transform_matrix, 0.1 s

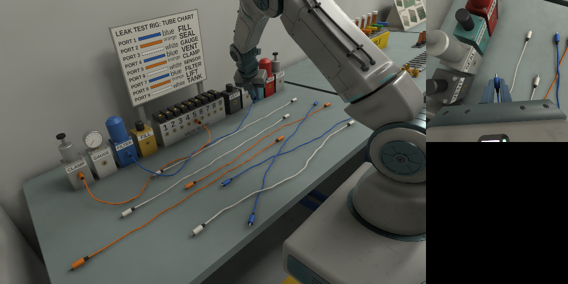R 634 -233 930, 16 -40 -90, -92 -39 1, 12. Base. Camera -41 506 1353, 68 -51 -52, -65 -75 -12
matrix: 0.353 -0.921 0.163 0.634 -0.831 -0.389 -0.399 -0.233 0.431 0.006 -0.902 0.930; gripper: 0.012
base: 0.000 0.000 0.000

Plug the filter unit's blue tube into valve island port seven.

matrix: 0.525 -0.815 0.245 0.633 -0.734 -0.579 -0.354 -0.192 0.431 0.006 -0.903 0.929; gripper: 0.000
